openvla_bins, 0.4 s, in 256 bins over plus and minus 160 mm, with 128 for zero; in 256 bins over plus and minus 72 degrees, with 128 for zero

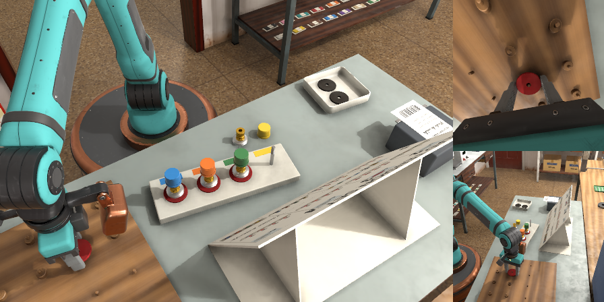R -276 182 683, 1 65 76, -34 -71 61, 49. Camera 664, -1 -65 -76

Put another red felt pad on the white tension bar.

128 124 124 128 128 128 91
